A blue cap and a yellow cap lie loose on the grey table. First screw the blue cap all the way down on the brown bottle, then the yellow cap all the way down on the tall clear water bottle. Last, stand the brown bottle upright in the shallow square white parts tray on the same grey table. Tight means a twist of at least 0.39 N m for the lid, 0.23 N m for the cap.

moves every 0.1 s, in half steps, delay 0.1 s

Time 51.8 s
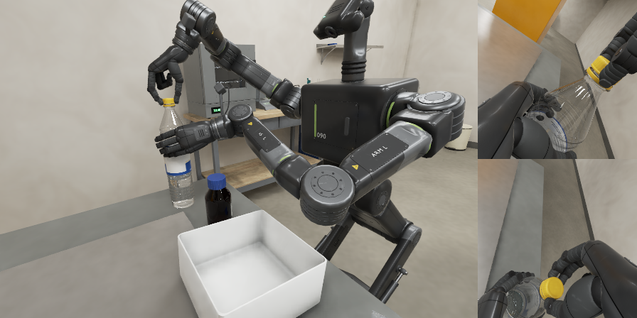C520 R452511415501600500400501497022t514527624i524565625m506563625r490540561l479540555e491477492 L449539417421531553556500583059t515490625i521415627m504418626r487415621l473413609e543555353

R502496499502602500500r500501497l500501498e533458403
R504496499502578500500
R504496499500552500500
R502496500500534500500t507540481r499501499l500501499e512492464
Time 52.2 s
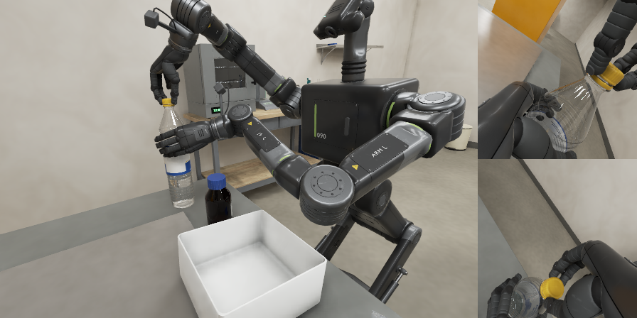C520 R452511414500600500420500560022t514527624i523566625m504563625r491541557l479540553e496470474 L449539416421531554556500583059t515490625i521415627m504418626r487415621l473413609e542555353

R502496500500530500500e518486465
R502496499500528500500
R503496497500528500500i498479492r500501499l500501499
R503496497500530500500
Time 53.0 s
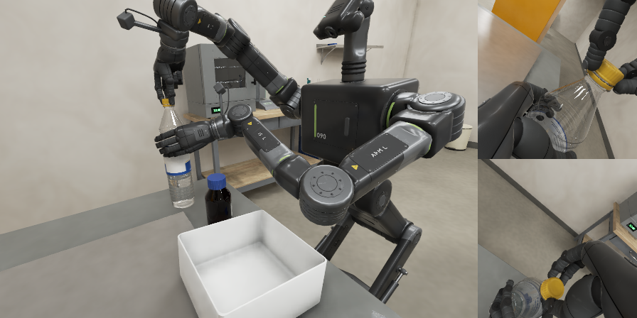C520 R452511415499600500449500586021t511528624i525564625m505564625r490542556l478542551e498469463 L449539417421531554556500583059t515490625i521415627m504418626r487415621l473413609e542555353

R504494499499530498500e524490460
R504496499500530500500t513540481r500501500e522494460
R502496499500528500500e522496458
R504496499500528500500e524496456
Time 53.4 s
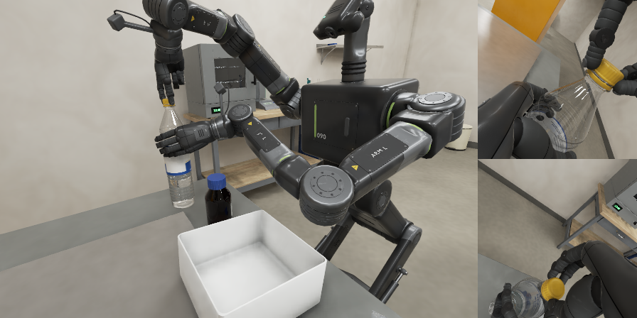C520 R452511415500600500467500594021t509528624i525563625m505565625r490542556l478542551e503468456 L449539417422531554557500582059t514490625i521415627m504418626r487415621l473413609e542556353

R504496499500528500500e523500462
Rt515540480m500478489
R504496501500510500500
R504496501 Lt499466495r502511500l500504501
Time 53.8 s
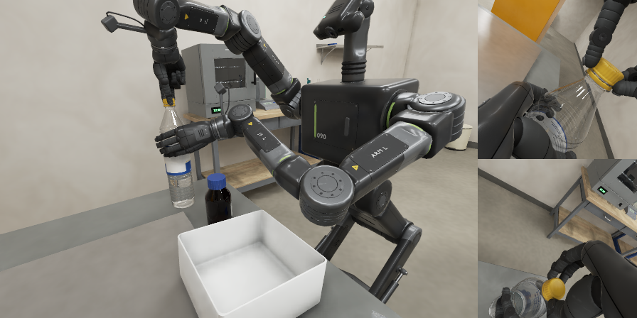C520 R452511414500600500480500598021t508528623i525563625m506565626r490543556l478542551e506467451 L449539417422531554557500582059t514490625i521415627m504418626r487415622l473413609e542555353

Rt517540480i495481492
hold
hold
Rt518541480
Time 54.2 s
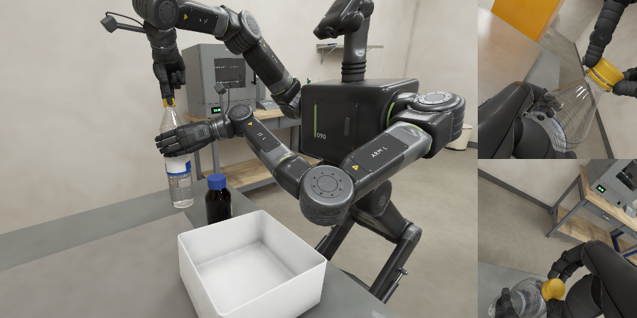C520 R452511415500600500481500598022t509528623i524563625m506565626r490543556l478542551e506467451 L449539417422531554557500582059t514490625i521415627m504418626r488415622l472412609e542555353

hold
hold
R504494499t510522493i498490496m500488495
Rt499500500i500499500m500499500
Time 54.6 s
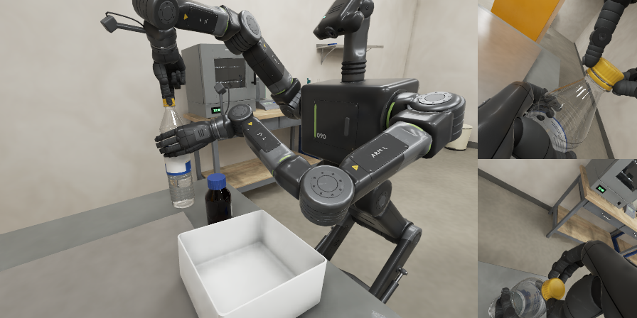C520 R452511415500600500481500598022t510528624i524564625m506565626r490543556l478542551e506467451 L449539417422531554557500582059t514490625i521415627m504418626r488415622l472412609e542555353

Rt499499500i500501500m500501500
Rt500499500i500502500m499501500
Rt502499500i500502500m500502500
Rt501498500i500503500m500502500
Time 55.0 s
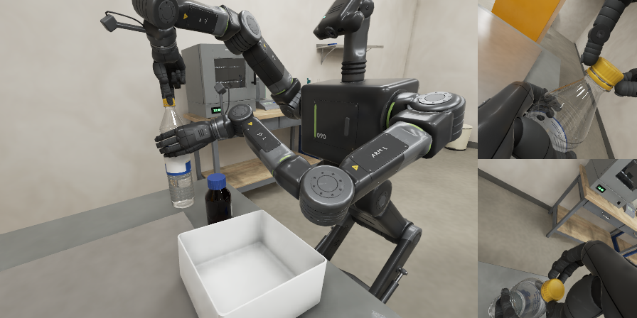C520 R452511415500600500481500598027t508525624i524565625m506567626r490543556l478542551e506467451 L449539417421531554556500583059t515490625i521415627m504418626r488414622l472413609e542555353

Rt503492499i499509500m500507499r500499502l501498502
Rt504492500i499512500m500508499r500498506l500499503
Rt505494500i500508500r500499505l501498506
Rt503498501i500502500r500499503l500499504
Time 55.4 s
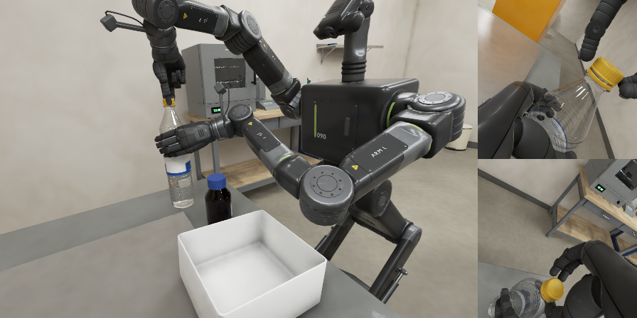C520 R452511415500600500482500598040t511519623i524574625m506573625r490542558l478541553e506467451 L449539417421531553556500583059t515490625i521415627m504418626r488414622l472413609e542555353

Rr500500502
Rt501501500r500500502l500500502
R502496499500482500500t501501500r500500502
R502496499500452500500r500500502e486490550
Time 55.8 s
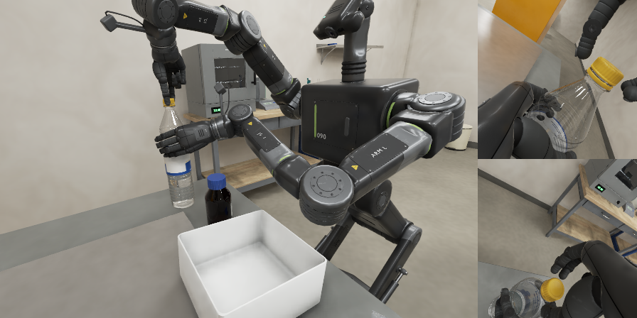C520 R452511414500600500482500598044t514517624i524576625m506576625r490541562l478540557e506467451 L449539417421531553556500583059t515490625i521415627m504418626r488414622l472413609e542555353

R504496501500426500500r500500502l500500501e473492582
R504496501498416500500
R504496501498414501500
R504496499500414502500r500499501l501500501 Lt500467495r500511499l502504501
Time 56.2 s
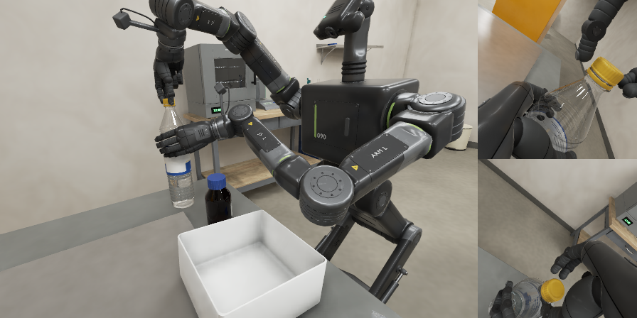C520 R452511415501600500438501579044t515518624i524576625m506576625r490541565l478540559e503465468 L449539417421531553556501583059t515490625i521415627m505418626r488414622l472412609e542556353

R505496497500432502500
R504496499500462500500l501499501
hold
hold
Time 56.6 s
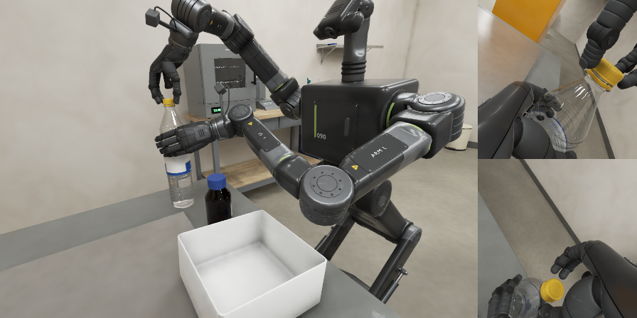C520 R452510415500600500413500550044t515518624i524576625m506576625r490540566l479539560e502464476 L449539417421531553556501583059t515490625i521415627m505418626r487414622l473412609e542556353

hold
R504498499
Ll501503501
R504500499
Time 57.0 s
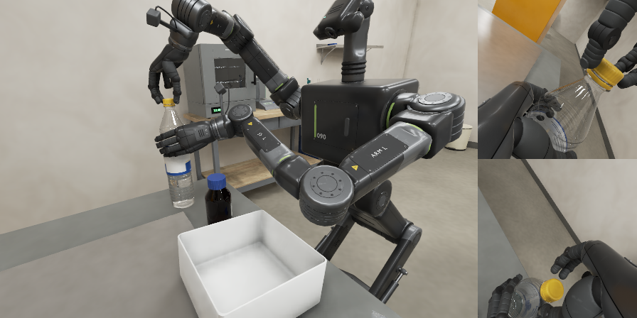C520 R452510414500600500413500550044t515518624i524576625m506576625r490540566l479539560e502464476 L449539417421531553556501583059t515490625i521415627m505418626r487415622l473413609e542556353

R504502501
Lm500517496l501502500
R502498500
hold
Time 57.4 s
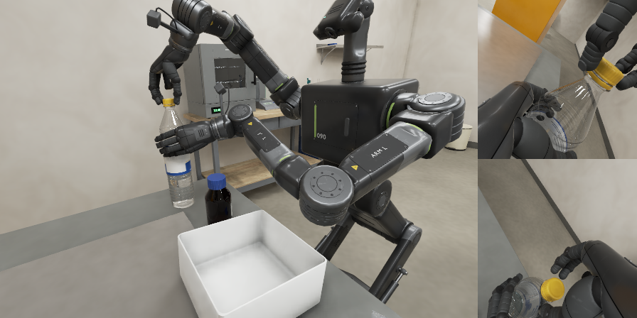C520 R452511415500600500413501550044t515518624i524576625m506576625r490540566l479539560e502464477 L449539417421531553556501583059t515490625i521415627m504418626r487415622l473412609e542556353

Ll500503501
Rt500502500i500498500m500498500
Rt500505500i500496500m500495500
R506498499
Rt500504500i500496500m500495500
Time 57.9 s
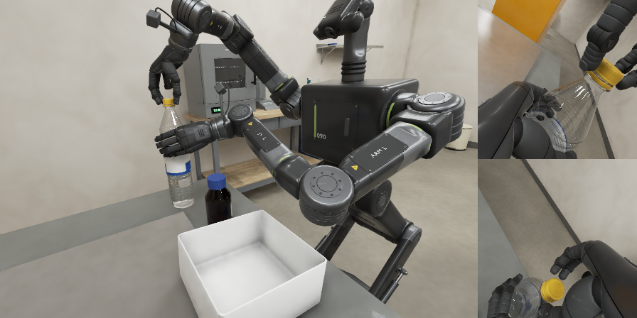C520 R452511414500600500413501550040t515519624i524574625m506574625r490540566l479539560e502464477 L449539417421531553556501583059t515490625i521415627m504418626r487415622l472412610e542556353

Rt500504500i500496500m500495500
Rm500495500
Rt500504500i500496500m500495500
Rt500504500i500496500m500495500
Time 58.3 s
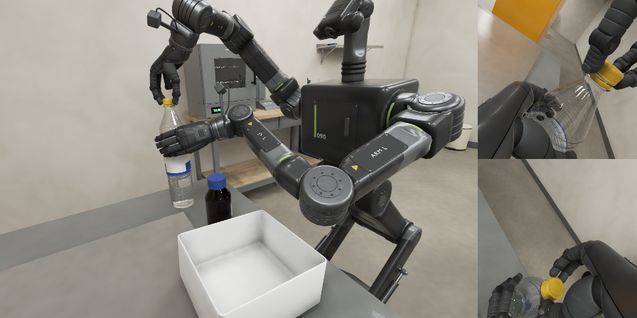C520 R452511414500600500413501550029t515524624i524569625m506568625r490540566l479539560e502464477 L449539417421531553556501583059t515490625i521415627m504418626r487415622l472412610e542556353

Rt500499500m500501500
Rt500501499i500501500m500499499
Rt501517496i499494499m500492497r500500499l500501499
R505498497t503532489i498487496m499484494r500500497l500500497
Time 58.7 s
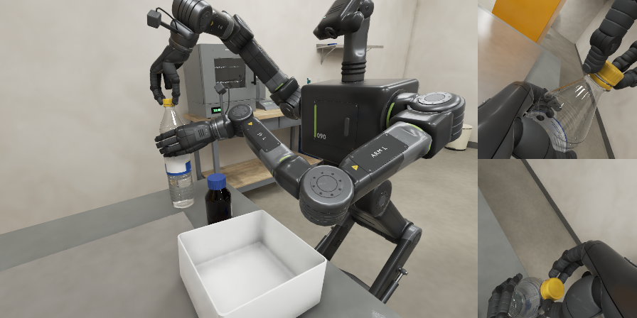C520 R452511415500600500413501550028t515524624i524567625m506567625r490540566l479539560e502464477 L449539417421531553556501583059t515490625i521415627m504418626r487415622l472412610e542556353

Ri498486496
R504496499t504530488i498485495m499484493r500500497l501500497
Rt505533486i498483494m500482492r500500497l501501497
Rt506537484i497481493m500480491r500500497
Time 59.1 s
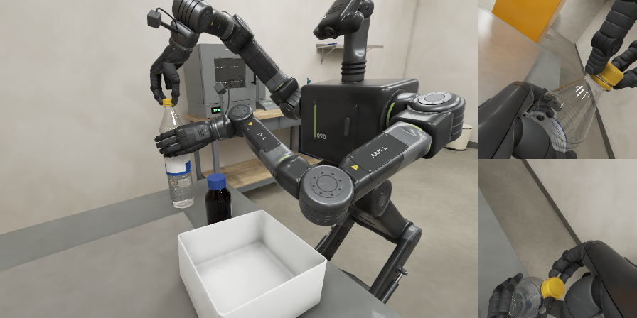C520 R453511414500600500413500550023t514528624i524566625m505566625r490540563l479539556e502464477 L449539417421531553556501583059t515490625i521415627m504418626r487415622l472412610e542556353

R504496499500502500500t506539481i497480492m500478490r500500497l500500498
R504496499500510500500r500500497l500500498
R502496499500518500500l500500498
R502496499500524500500r500501498l500501498
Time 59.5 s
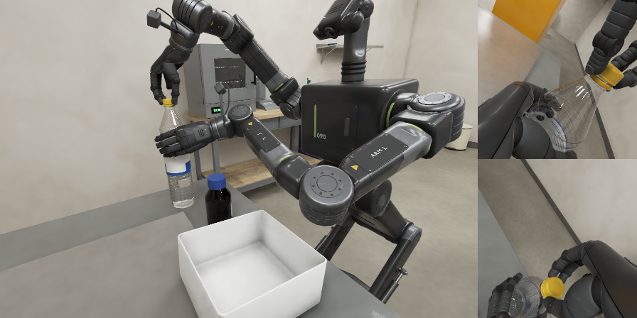C520 R453511415501600500415501553023t514528624i525565625m507566625r491540559l479540553e502464475 L449539417421531553556501583059t515490625i521415627m504418626r487415622l472412610e542556353

R504496499500526500500
R504496499500526500500
R504496499500526500500t510539481r499501499l500501499
R502496499500526500500
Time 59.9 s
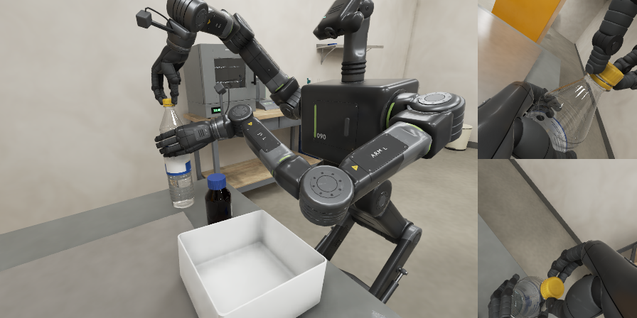C520 R453511414501600500425501566022t511529624i526565624m508566625r491541557l479541552e502465470 L449539417421531553556501583059t515490625i521415627m504418626r487415622l472412610e542556353

R504496499500526500500
R504496499502528500500t513539481i495481493m497477489r500501499
R504496499500528500500
R504496499500528500500t514540481r500502499
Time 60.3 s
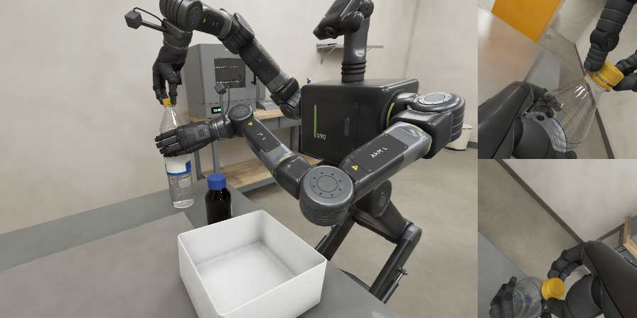C520 R452511414500600500438500578022t509529623i525564624m507567626r490542556l478541551e502466465 L449539417422531554557501582059t515490625i521415627m504418626r487415622l473412610e542556353

R504496501500526500500
R504496501500520500500t518540480
R504496499500514500500
R506496499500512500500t520540480m498476488
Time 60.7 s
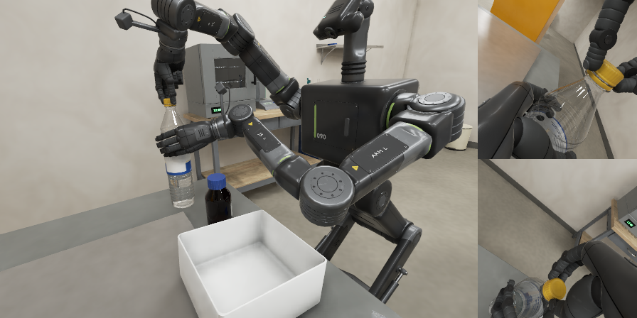C520 R452511414500600500449500586021t507529623i524563624m507567626r490543556l478541551e502467462 L449539417422531554557501582059t514490625i521415627m504418626r487415622l473412610e542556353

R506496499500512500500
R504496501500512500500
R504496501500512500500t521540479m503478489
R504496501500512500500i496481493m504481491e503500486
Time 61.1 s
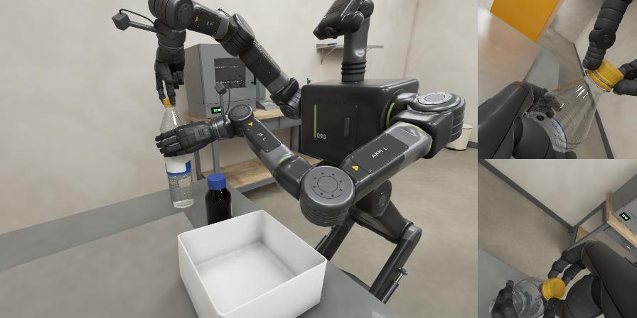C520 R452511414500600500455500589020t508529623i525564624m501564625r490543556l478541551e501467461 L449539417422531554557501582059t514490625i521415627m504418626r487415622l473412610e542556353

R504496499500512500500
R504496499500510500500t519540480i495479492m498478490
R504496499500510500500
R502496500500512500500
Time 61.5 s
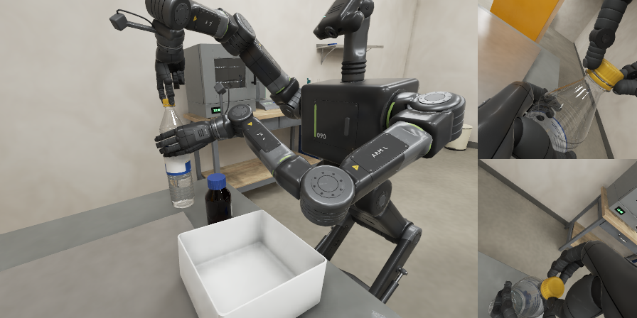C520 R453511414500600500460500592020t510530623i526565625m503564625r490543556l478541551e502467459 L449539417422531554557500582059t514490625i521415627m504418626r487415622l473412610e543555353

R504498499500500500500i495478491m503482491 L504498499500500500500
hold
hold
hold
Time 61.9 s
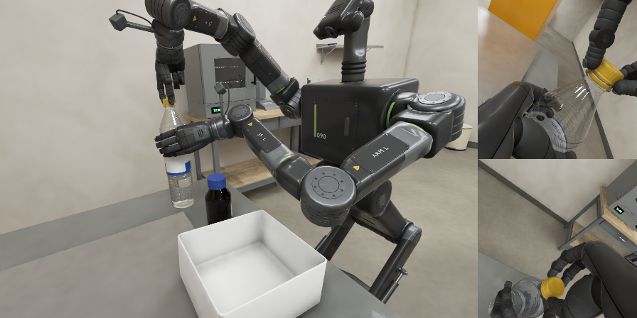C520 R453511414500600500459500591020t512529623i526565625m503563625r490543556l478541551e502467459 L449539417423531556558500581059t515490625i521415627m504418626r487415622l473412610e543556352

Rt518540479i494477490
Rt517539481 Lt500468496m500516496r501510499l500502500
Rt510520494i497489497m501491497 Lt500485499i500504500m500508498r500505500l500501500
Rt501500500i501500500m500499500 Lt500501500i500499500m500500501r499500500l500499500
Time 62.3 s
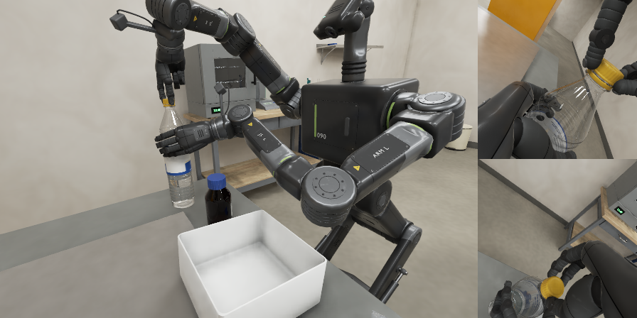C520 R453511414500600500459500591020t512529623i526565625m503563625r490543556l478541551e502467459 L449539417423531556558500581059t515490625i521415627m504418626r487415622l473412609e543556352

Rt500499500i501501500m500501500 Lm500499500r500499500l500498500
Rt501499500i500502500m500501500 Lt500501500i500498500m500498500r500498500l500499500
Rt502499500i499502500m500502500 Lt500501500i500498500m500498499r500498500l500499500
Rt502497500i499503500m500503500 L502496500t500502501i500497501m500497500r500497500l500498499
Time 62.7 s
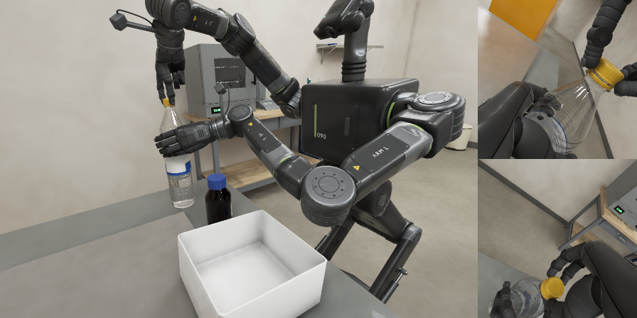C520 R453511414500600500460500592025t510527624i527567625m503566625r490543556l478541551e502467459 L449539417422531555558500582065t515494624i521412627m504415626r487412622l472410609e543556353

Rt503490500i499509500m501510500r500499502l500498502 Lt500510500i500489500m500486499r500490500l501495498
Rt503486500i498516499m501517499r500498506l500498505 Lt500517498i500486498m500480499r500485500l500489495
Rt502484501i498518500m502518500r500498504l501498505 Lt501520496i500484495m500482499r500484499l499484492
Rt501485500i498515500m502515500r500497504l500500502 Lt500511498i499488495r500491499l499489495
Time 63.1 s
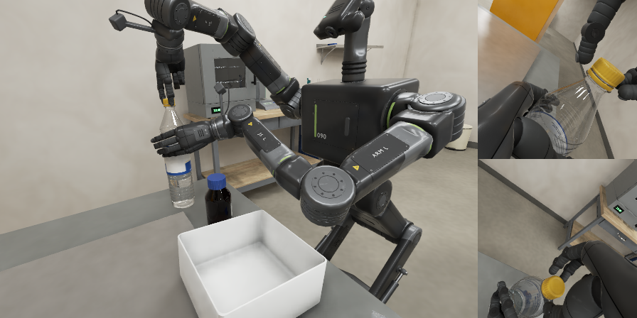C520 R453511414500600500460500592042t513519624i526576625m504575625r490542558l478540553e502467459 L449539417422531555557500582086t515503625i521400626m504403626r487403623l473406607e543555353

Ri499507500m502508500r500498504l500500502 Lt500503500i499489495m500497500r500496499
Rt501495500m501503500l500500502 Li500493497
Li501499500
Rr500501502l501500502 Li501502501
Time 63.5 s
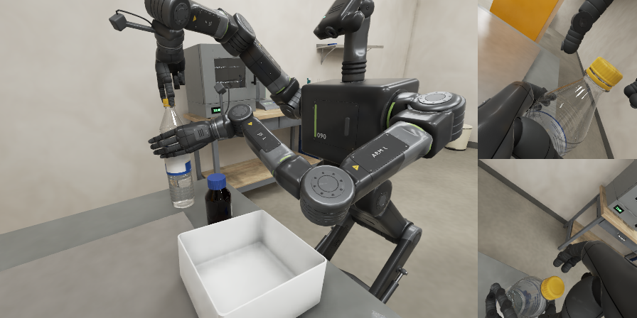C520 R453511414500600500460500592070t514504624i524590625m506590625r490539564l478539557e502467459 L449539417422531554557500582096t515513623i520392623m504393625r487394621l472395602e542555353

hold
Rl500500502
Rl500500501
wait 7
R502482500
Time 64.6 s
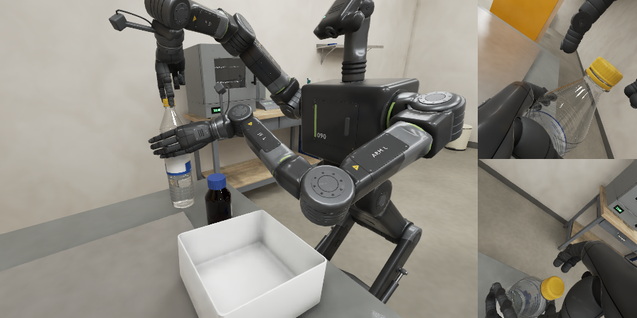C520 R453511414500600500460500592071t515504624i524589625m506589625r490540566l479539559e502467459 L449539417422531554557500582096t515513623i521394624m504393625r487393621l472395602e542555353

R502460500e515490487
R506440510499500506500e528478496
R509432525497500512500e531468517 L504498499
R510444547495500519500e519468560
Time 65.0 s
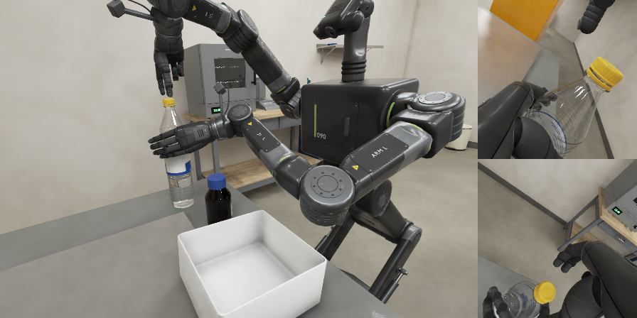C520 R453502416497600499460500592071t515504624i524589625m506589625r490540566l479539559e506464460 L449539417422531554557500582096t515513623i521394624m504393625r487393621l472395602e542556353

R511464568491500529500e510470599
R510484580490500535500 L516492493e505488481
R512492583489500537500 L536484478e510474455
R514492581490500535500e517492615 L557474460e522476441
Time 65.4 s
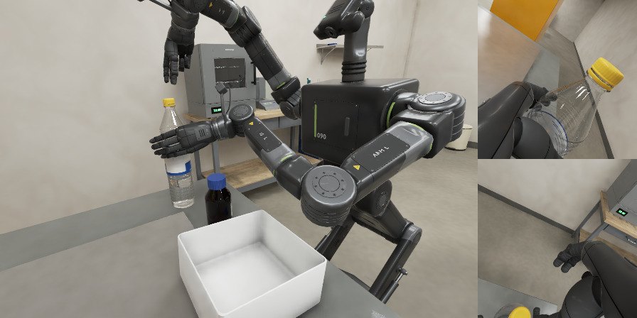C520 R453497430476597493460497592071t515504624i524589625m506589625r490540566l479539559e509458480 L451538416422531554557501582096t515513623i521394624m504393625r487393621l472395602e543553350

R515496577490500535500e500512615 L569474452e529488439
R512494571490500533500e489528608 L576476446499500498500e534494440
R509496566491500529500e493530591 L582480439494498492500e539490437
R508496555493500523500e495528573 L585486434488496483500e539476437
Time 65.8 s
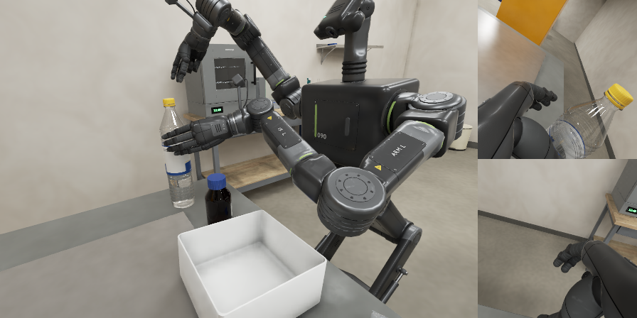C520 R455497443458590487461495592071t515504624i524589625m506589625r490540566l479539559e510460497 L463534407422532554557500582096t515513623i521394624m504393625r487393621l472395602e548552341

R509496541496500518500e491528555 L588486432484494474500e534460442
R508496527497502512500e488524534 L588484430481494467500e528448449
L589486428478494462500e527446453
L584492429476494462500e526450459
